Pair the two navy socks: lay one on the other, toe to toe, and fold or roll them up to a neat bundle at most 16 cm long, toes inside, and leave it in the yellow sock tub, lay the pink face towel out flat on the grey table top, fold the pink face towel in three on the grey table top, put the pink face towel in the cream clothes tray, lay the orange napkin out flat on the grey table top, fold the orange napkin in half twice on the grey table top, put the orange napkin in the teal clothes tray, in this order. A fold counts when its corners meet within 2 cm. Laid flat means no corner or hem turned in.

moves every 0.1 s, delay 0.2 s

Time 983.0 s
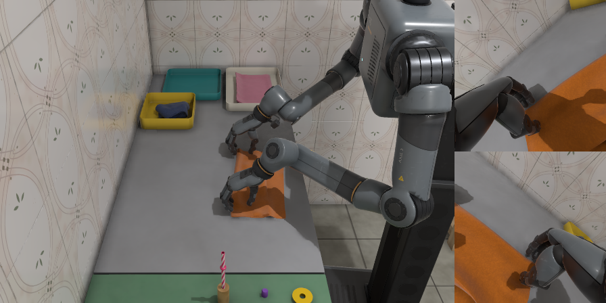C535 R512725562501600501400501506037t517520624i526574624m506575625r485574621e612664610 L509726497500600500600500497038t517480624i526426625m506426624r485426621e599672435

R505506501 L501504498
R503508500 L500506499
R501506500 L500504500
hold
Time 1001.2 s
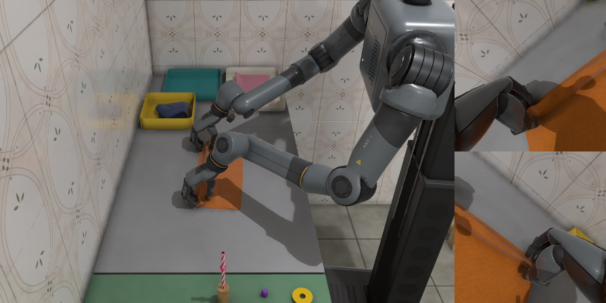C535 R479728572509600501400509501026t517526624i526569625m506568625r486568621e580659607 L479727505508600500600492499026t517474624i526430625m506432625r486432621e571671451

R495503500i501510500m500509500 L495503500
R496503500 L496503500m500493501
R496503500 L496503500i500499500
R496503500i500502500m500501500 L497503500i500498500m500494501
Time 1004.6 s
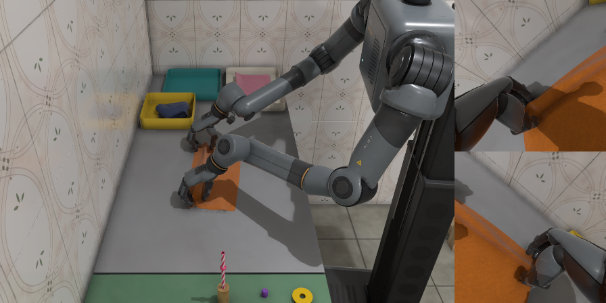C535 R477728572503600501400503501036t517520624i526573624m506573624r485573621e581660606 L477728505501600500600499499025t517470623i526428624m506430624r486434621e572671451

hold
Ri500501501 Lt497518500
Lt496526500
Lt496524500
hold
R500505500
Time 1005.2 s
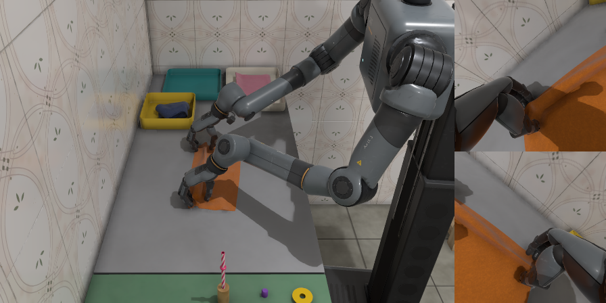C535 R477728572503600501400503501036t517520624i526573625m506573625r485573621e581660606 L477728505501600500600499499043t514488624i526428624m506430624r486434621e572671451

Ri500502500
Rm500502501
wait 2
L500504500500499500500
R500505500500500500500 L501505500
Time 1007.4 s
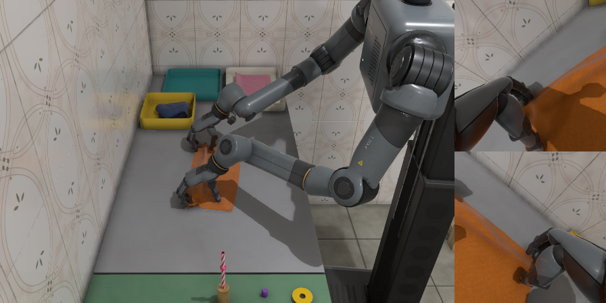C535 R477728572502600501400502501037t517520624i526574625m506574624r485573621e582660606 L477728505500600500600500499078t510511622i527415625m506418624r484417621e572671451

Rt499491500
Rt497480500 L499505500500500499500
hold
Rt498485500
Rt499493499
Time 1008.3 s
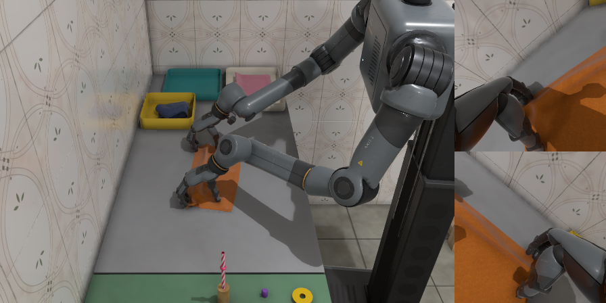C535 R477728572502600501400502501060t513497623i526573625m506574624r485573621e582660606 L477728505499600500600501499078t510511622i527415625m506418624r484416621e572671451

hold
R500505500 L500505499500500499500
R500506500500500500500 L500506499500500500500
R500507500
R501507500500500500500m500501501 L500507500500500500500
R501507500500500500500 L500507500500500500500
hold
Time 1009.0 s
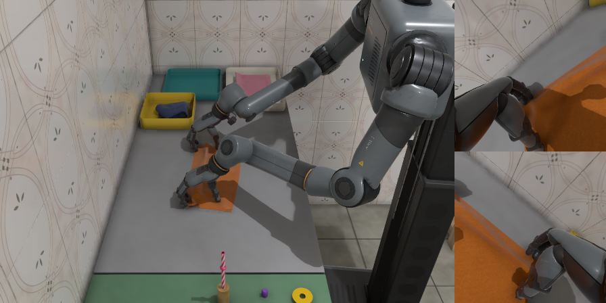C535 R477728572500600501400500501060t513497623i526573625m506574624r485573621e582661606 L477728505497600500600503499078t510511622i527415625m506418624r484416621e573671450

R500507500
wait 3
R500508500500500499500
R501508500500500500500
Ri500501500
hold
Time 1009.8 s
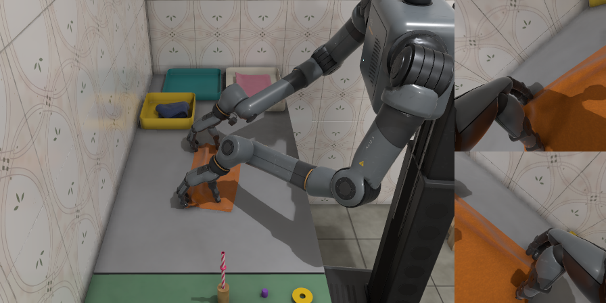C535 R477728572499600501400499501060t513497623i526572625m506573624r485573621e583661606 L477728505497600500600503499079t510511622i527414625m506418624r484416621e573672450

R500507501
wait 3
Li500496501m500488501r499488499
Li501494500
Li501493500m500488501r499488499
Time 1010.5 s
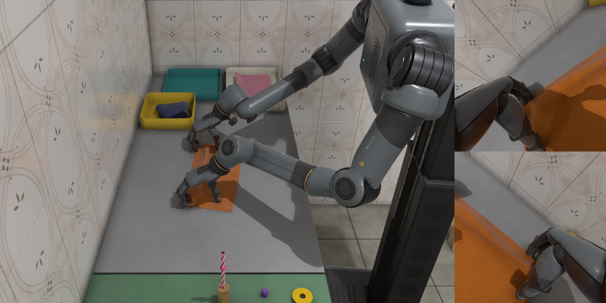C535 R477728572499600501400499501060t513497623i526573625m506574624r485573621e583661606 L477728505497600500600503499079t510511622i527414625m506418624r484416621e573672450

L499507499i501493499m500487500r499493500
Lm500487499
Li500496500m500488499r500496500
L500507499m500492500r500496500
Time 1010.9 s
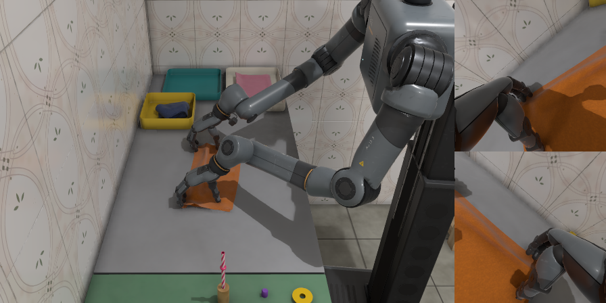C535 R477728572499600501400499501060t513497623i526573625m506574624r485573621e583661606 L477728505497600500600503499090t510511621i528406625m506405624r483402621e573672450

Li500498500m500495500
Li500496500m500496501r500497500
Lm500496500
Li500496499m500497500
Li501493498m500498500
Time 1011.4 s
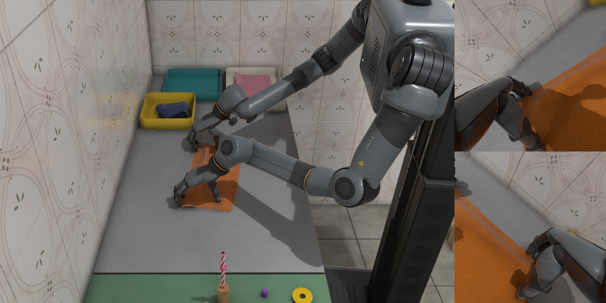C535 R477728572499600501400499501060t513497623i526573625m506574624r485573621e583661606 L477728505498600500600502499096t510511621i528401625m506392624r482397621e573671451

hold
Rt499488497 Li500496499
L500506499500500501500i500497499
Rt499488497 Li500497499
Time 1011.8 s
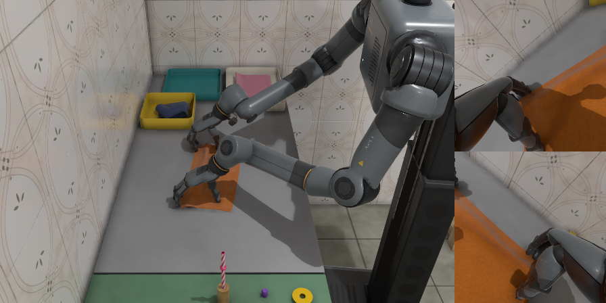C535 R477728572499600501400499501061t513495623i526573625m506573624r485573621e583661606 L477728506499600500600501499096t510512621i529394623m506390624r482396621e573671451

hold
hold
hold
hold
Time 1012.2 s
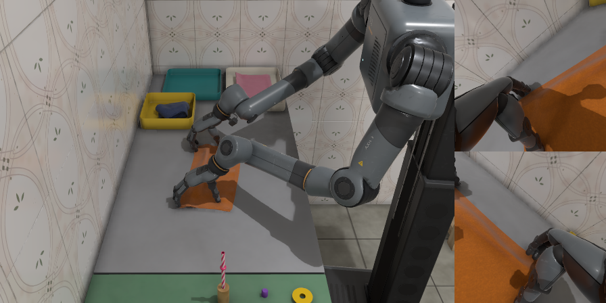C535 R477728572498600501400498501073t512484620i526572624m506573624r485573621e583661606 L477728505498600500600502499096t510512621i529391622m506389624r482396621e573671451

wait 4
R501507500500500500500
L500507499
R501508501500500501500 L501507499500500500500
R501507501
hold
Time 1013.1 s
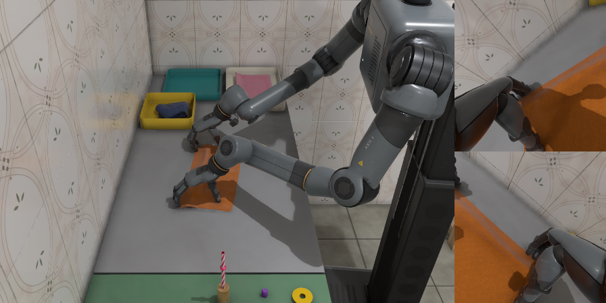C535 R477728572495600501400495501073t512483620i526572624m506573624r485573621e584662606 L477729506499600500600501499096t510512621i529391622m506389624r482396621e572671451

Lm500501501
R501508501 L500507499m500502501
hold
Lm500502501
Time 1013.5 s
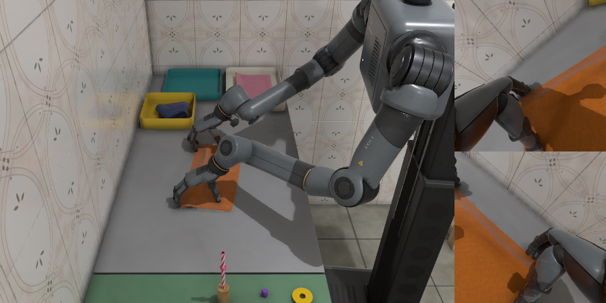C535 R477728572495600501400495501073t511483620i526573625m506573624r485573621e585662606 L477728506499600500600501499096t510512621i529391622m506389624r482396621e573671451

hold
Lm500502501
hold
Rt500498499
Rt499491496 Lm500502500
hold
Lm500501499
hold
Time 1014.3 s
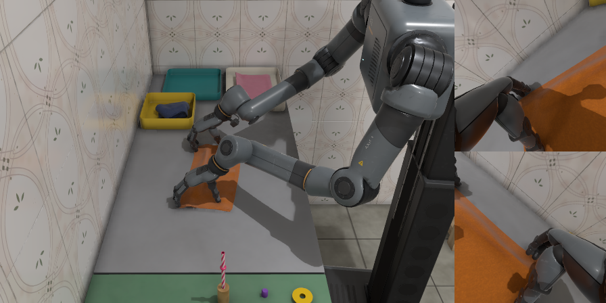C535 R477728572495600501400495501077t511480618i526573624m506573624r485573621e585662606 L477728506498600500600502499096t510512621i529391622m506390624r482396621e573671451

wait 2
Lm500499501
hold
Lm500500502
hold
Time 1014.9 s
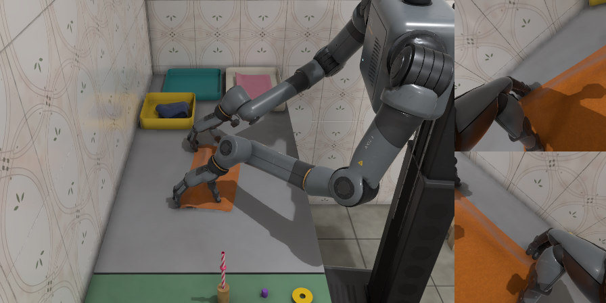C535 R477728572494600501400494501080t511477617i526573624m506573624r485573621e585662606 L477729506499600500600501499096t510512621i529391622m506390624r482396621e573671451

Lm500500501
Lm500499500
R500504500 L500504499m500499499
R501498500 L500498499m500498498
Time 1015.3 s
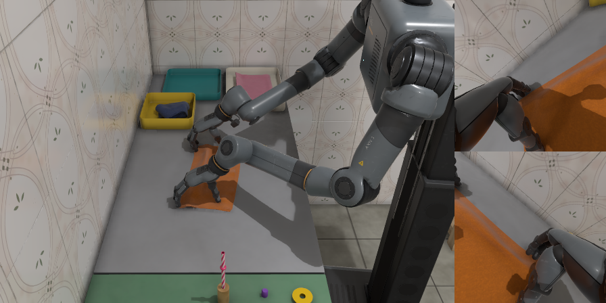C535 R477728572494600501400494501081t511476617i526573624m506573624r485573621e585662606 L477728506498600500600502499096t510512621i529391622m506390625r482396621e573671451

R500491500 L499491499m500498498
R500486501 L499486500m500500499
R500487500 L500487501m500501500
R501503500 L501503500
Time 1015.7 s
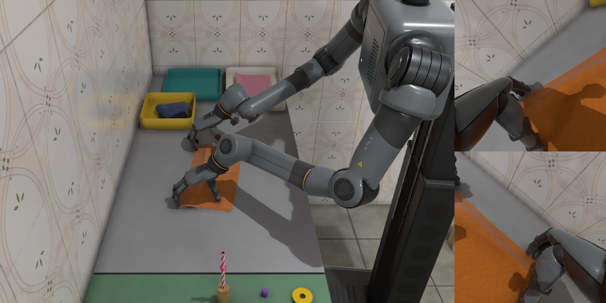C535 R477725572496600501400496501082t511476616i526573625m506575625r485573621e585661607 L477725505499600500600501499096t510511622i529391622m506388623r482396621e573672450

Lm500501501
hold
R499500499
hold
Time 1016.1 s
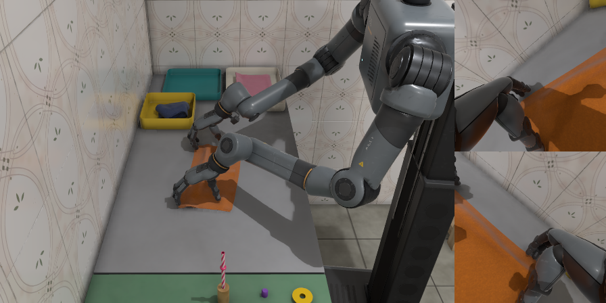C535 R477726572496600501400496501082t511476616i526573625m506575625r485573621e585661607 L477726505499600500600501499096t510511622i529391622m506389624r482396621e573672450

R501499499t506515507i500499500m500497499r500499500 L501498500500501500500t507492502i499506502m500507500r500505500
R502495499500498500500t506520507 L500495500500503500500t507486502i499512502m500513500r501510500
R504491499500495500500t505521506 L498492500500505500500t505485501i499513502m500514500r501513500
R506487498500493499500t502513502 L497486501500508500500t501488500i499513500m500513500r501513500
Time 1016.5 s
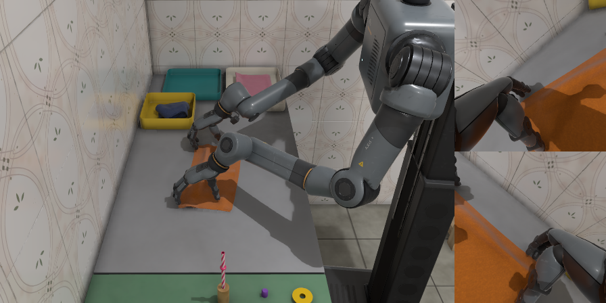C535 R478725571496600501400496499066t516491623i526573625m506572624r485572621e585661608 L477725505498600500600502496085t516501624i528401625m506399624r483403621e573671449

R508482496500491499500t501511500 L497481502500511499500t500489500i499512500m500513500r501513500
R509476495500489499500t500513500 L496477503500514499500t500486500i499512500m500512500r501512500
R510474493500487498500t500513500 L496475503500516499500t500486500i499513500m500512500r501512500
R510475491500486498500t500514500 L496474504500517500500i499512500m500512500r501510500
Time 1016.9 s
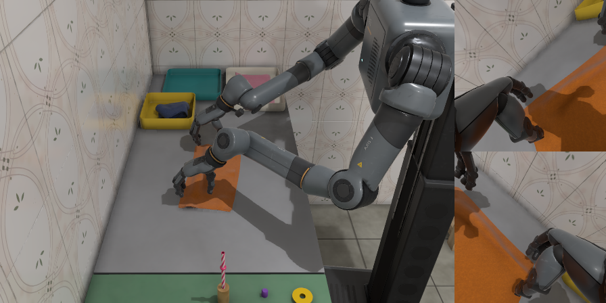C535 R481718570497600501401497487052t517504623i526572625m506572624r485572621e586657614 L475718506499600500598501482059t517489624i527414625m506413624r484417621e570670445

R510477490500486498500t500505500 L496477505500517499500t500498500i499510500m500512500r500505500
R510479490500486498500t500509499i500495499m500497499 L496479505500517499500t500499500i500505500m500505500r500503500
R509481491500485498500t500503500i500499500m500500501 L497482505500517499500t500502500i500501500r500502500
R509485491500485499500t500505500m500501500 L497485506500517500500t501494499i500503499m500501500
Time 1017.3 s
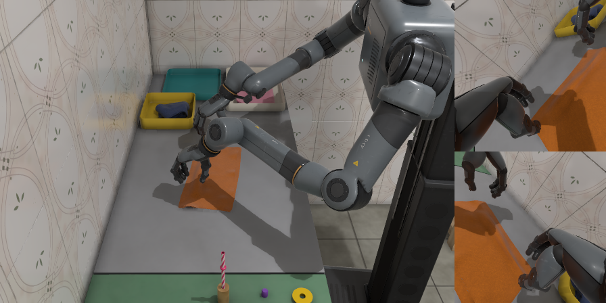C535 R486707565499600501407500464037t517517623i526570624m506571624r485572621e585649621 L473706508500600500589500454037t517480624i526427625m506426624r485427621e564666440

R508487490500485500500t500506500i500499500m500499500 L498487507500517500500t500498500i500501500m500502500
R508488490500484499500t500500501i500501500m500501500 L498488508500517499500t501495499i500503500m500501500
R507488490500484499500t500501500i500502500 L498488509501517499500t500501500i500499500
R507489489500484500500i500502500 L498488510501517500500m500501500
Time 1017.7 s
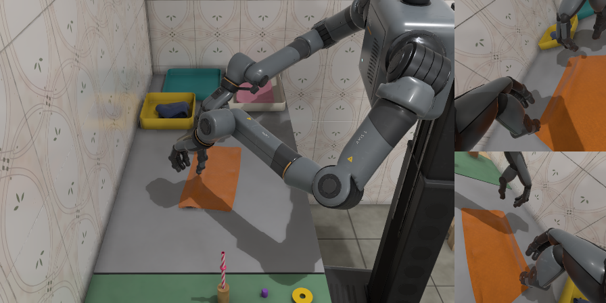C535 R489701561500600501418500443034t517521624i526570624m506571624r485572621e583643626 L472701511500600499574499433032t517477623i526429625m506427624r485428621e558661437

R507489487499485500500 L499489511500517500500i500499500
R507489485499485499500 L499490512500517500500
R507490485500484499500 L500490513500517500500
R506491485500484500500e488488501 L500491514500516500500
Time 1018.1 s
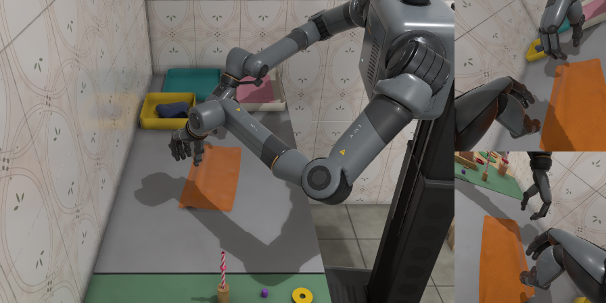C535 R492697556500600501431500428034t517521623i526572624m506572625r485572621e580637627 L472697516500600499557500418034t517478623i526428624m506428624r485428621e551656437

R506492485500484500500 L499491515500517500500
R506492484500484500500 L499492516501517499500
R506493483500484500500 L500492517501517499500
R505493481500485499500 L501493518500517500500
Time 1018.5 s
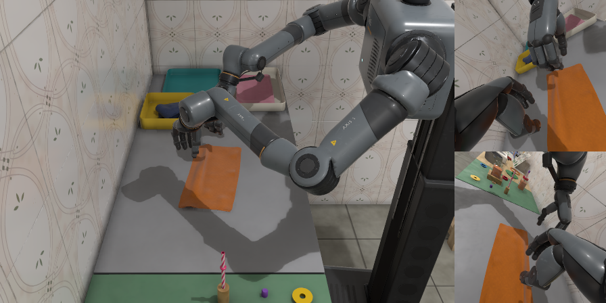C535 R495693549499600501451500413034t517521623i526572624m506572625r485572621e575633627 L471693522500600500535500406034t517478623i526428624m506428624r485428621e544651440

R504494481500485499500 L501494520500517500500
R504495481500484500500 L501495520500516500500
R504497481499485500500 L501495519500516500500
R503498483500487500500 L501497516500514500500
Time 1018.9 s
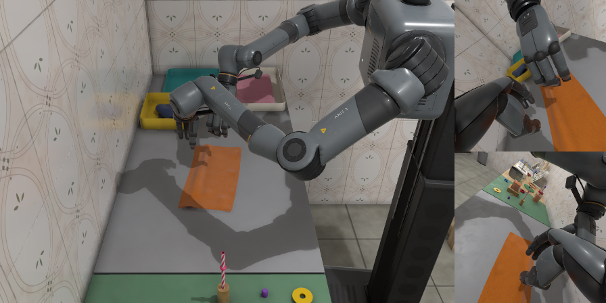C535 R497691541499600501472501404034t517521623i526572624m506572625r485572621e568633624 L472691530500600500510500401034t517478623i526428624m506428624r485428621e538646448

R502499486500490500500 L501498514500511500500
R501499489500493500500 L501499511500508500500
R501499493500495500500 L501499507500505500500
L501500503
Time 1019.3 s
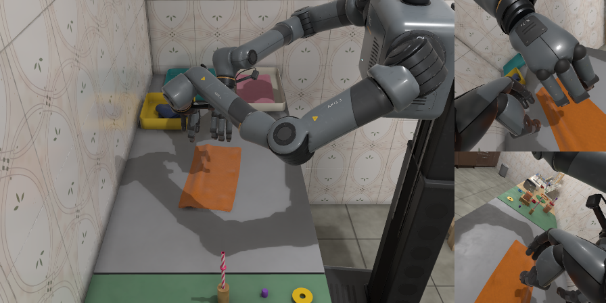C535 R498690535499600501488501401034t517521623i526572624m506572625r485572621e564634620 L472690537500600499493500400034t517478623i526428624m506428624r485428621e534642455

R501500499 L500500500500501500500
hold
hold
hold
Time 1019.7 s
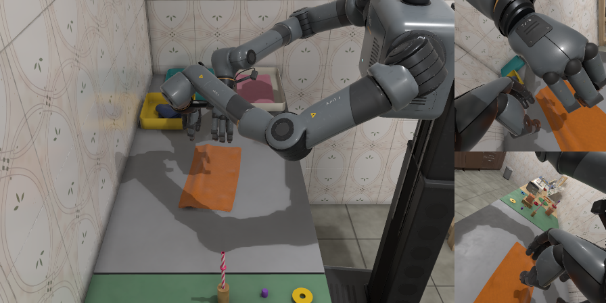C535 R499690534499600501490500401034t517521623i526572624m506572625r485572621e563634619 L472690537500600500490500401034t517478623i526428624m506428624r485428621e533641457

hold
R500500501
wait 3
R500503500e499502500 L500503500e499502498
R500509500e499508500 L500509500e499508498
R500517500e500516500 L500516500e500517499
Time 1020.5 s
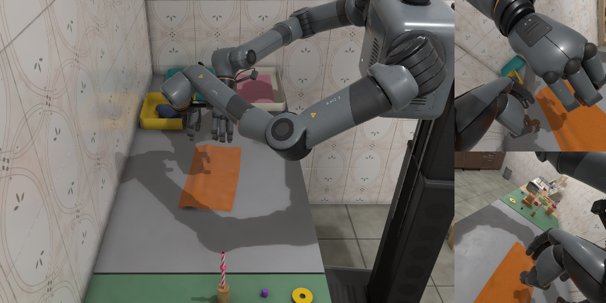C535 R499690534499600501490500401034t517521623i526572624m506572625r485572621e563634619 L472690537500600500490500400034t517478623i526428624m506428624r485428621e533642456

R500523500e500522499 L500523500e501522500
R500528500e500525498 L500528500e501524501
R500524500e500523499 L500525500e501522500
R500521500e500521500 L500521500e500521500
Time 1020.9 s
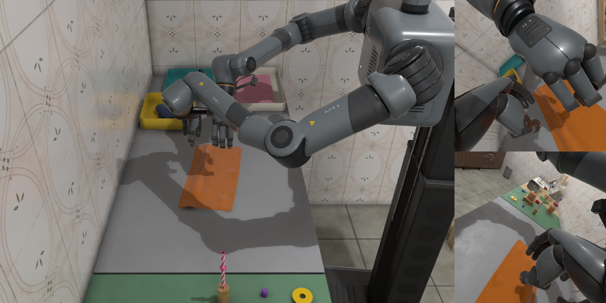C535 R498698534499600501490501401034t517521623i526572624m506572625r485572621e563643619 L472698537500600499490500400034t517478623i526428624m506428624r485428621e533650456

R501520500e500521500 L500519500e500521500
R501521500e500521500 L500520500e500521500
R500521500e500521500 L500521501e500521499
R500519500e499520500 L500519500e500521499
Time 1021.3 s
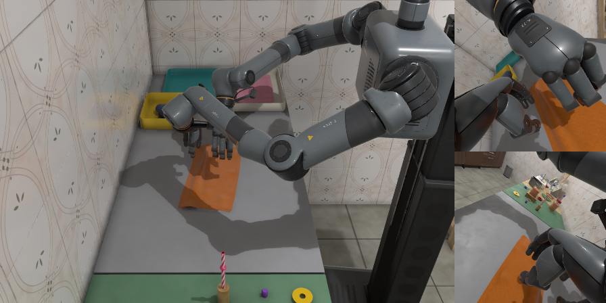C535 R499708534499600501490500401034t517521623i526572624m506572625r485572621e563652619 L472708537500600500490500400034t517478623i526428624m506428624r485428621e533659457

R500513500e499517501 L500513500e499518498
hold
hold
hold
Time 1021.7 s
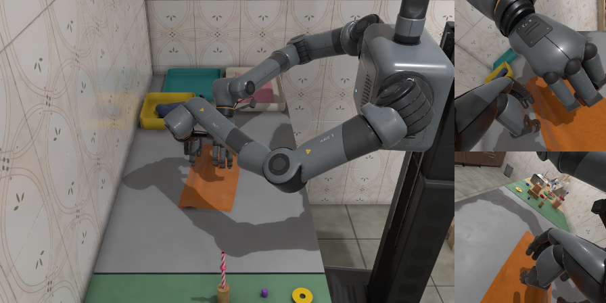C535 R498715534499600501490501401034t517521623i526572624m506572625r485572621e563659619 L472715537500600500490500400034t517478623i526428624m506428624r485428621e533666456

hold
hold
hold
hold
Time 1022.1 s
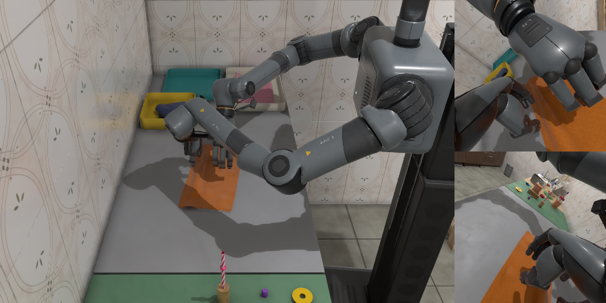C535 R499715534499600501490500401034t517521623i526572624m506572625r485572621e563658619 L472715537500600500490500400034t517478623i526428624m506428624r485428621e533666456

hold
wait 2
R500505500 L500506500
R500511501 L501511499
R501515501 L500515499
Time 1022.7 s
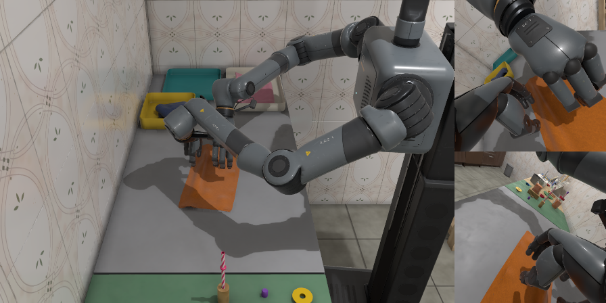C535 R499716534499600501490500401034t517521623i526572624m506572625r485572621e563659619 L472716537500600499490500401034t517478623i526428624m506428624r485428621e533666456

R501516501 L499516500
R500517501 L499516500
R499516501 L500516500
R499515500 L499515500
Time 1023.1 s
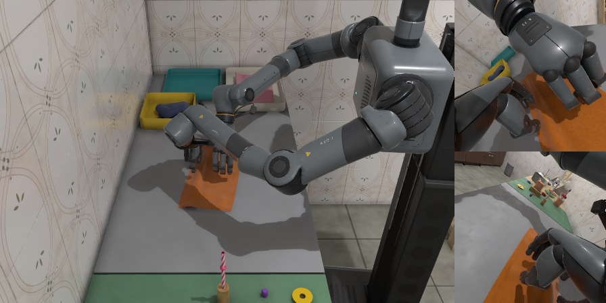C535 R499723535499600501490501401034t517521623i526572624m506572625r485572621e564661618 L472722537501600500490500400034t517478623i526428624m506428624r485428621e534668458

R500513501 L499513499
R501508501500500499500 L500507499
hold
hold
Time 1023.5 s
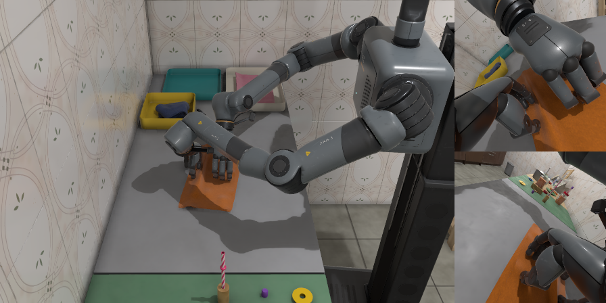C535 R498728535500600500490500401034t517521623i526572624m506572625r485572621e564663617 L472727537500600500490500401034t517478623i526428624m506428624r485428621e535669460

L500500500
hold
R500501500 L500502500
R500503500 L500503500
R500504500 L500504500
R500505500 L500505500
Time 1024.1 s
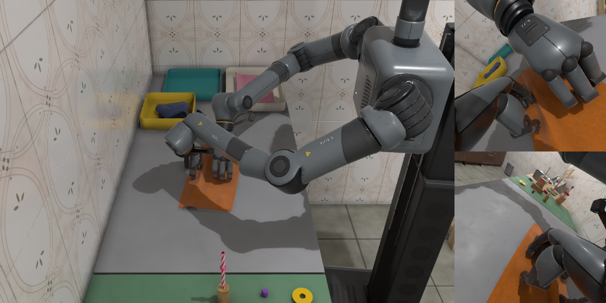C535 R498728535500600500490500401034t517521623i526572624m506572625r485572621e564663617 L472728537500600500490500400033t517478623i526428624m506428624r485428621e535669460

L500504500500500500500
Rt500501501i500500501
Lt500500501i500499501m500499501
Ri500501501
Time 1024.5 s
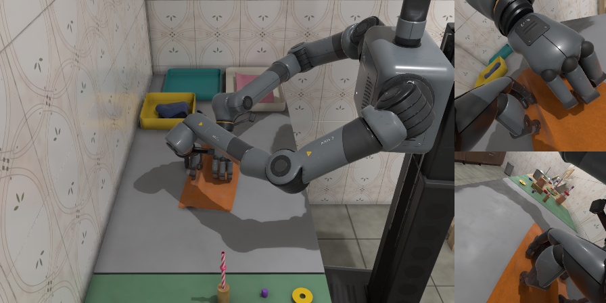C535 R498728535500600501490501401034t517521624i526571625m506572624r485572621e564663616 L472728537500600500490500400034t517479623i526429624m506428624r485428621e535669460

hold
Rt500501500 L500505499
Rt500505500i500497500m500497500r500498500 Lt500496500i500503500m500503500r500502500
R500505500t500506499i500497499m500499500r501493500 Lt500494499m500502500r501507500
R500504500t501513497i499493498m500497499 Lt501487497i499507499m500504499
Rt502518496i499490498m500496499r501494500 Lt502481495i499510497m500505498r501506500
Rt501514497 Lt501488497i499508498m500504499
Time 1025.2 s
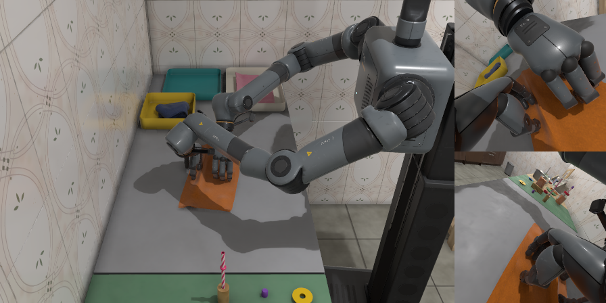C535 R498728535500600501490501401030t516524624i526569625m506571625r486568621e564663616 L472728537500600500490500400029t517476624i526431625m506430625r486432621e535669460

R500503500t501507498i500496499 Lt500496500i500503500r500502500
R500503501t499500500i500499500m500498500r500498500 Lt499504502r500502500
Rt500496502i500501501r500497500 Lt499505502i500499501m500500501r500503500
Rt499495502i500502501m500500501 Lm500501501r500503500
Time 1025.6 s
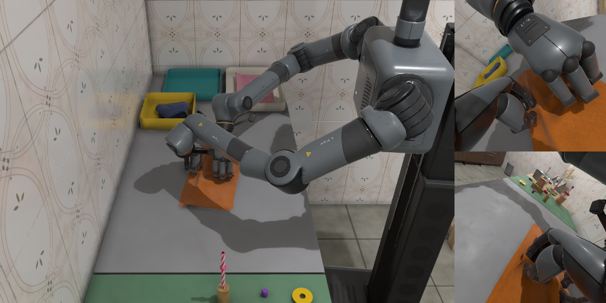C535 R498728535500600500490500401009t518539620i525561623m506567623r486564621e564664616 L472728537500600501490501400009t518462621i525438623m506434623r486436621e535669460

Rt500495502 Lt500503501r500503500
Rm500500501r500498500 Lt500503501
Rt500496501
R500504501i500501501
